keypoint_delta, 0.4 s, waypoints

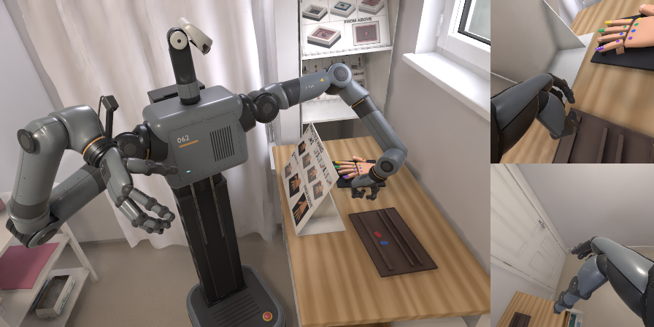R -188 377 483, 79 59 15, 2 22 -98, 96, tips 17 -13 122, 29 106 123, 6 107 125, -18 107 121. L 368 870 976, 11 99 -8, 80 -13 -58, 6, tips 17 -30 107, 25 -62 109, 6 -44 75, -13 -40 66. Base. Camera 953, -6 56 83, 99 11 0

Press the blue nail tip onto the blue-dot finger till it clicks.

R501499500499501500499501500 L516502422471503501493499509t500500500i500500500m500500499r500500499 B500500500
